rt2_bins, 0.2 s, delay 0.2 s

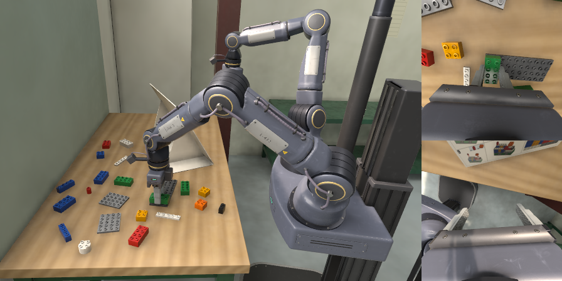R 364 -368 1076, 1 0 -100, 48 -88 1, 110. L 554 85 828, 1 0 -100, 3 -100 0, 30. Base. Camera 295 872 1439, 10 -90 -43, -99 -14 4

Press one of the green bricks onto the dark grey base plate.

0 129 128 128 128 128 128 0 129 128 134 128 128 128 255 128 128 128
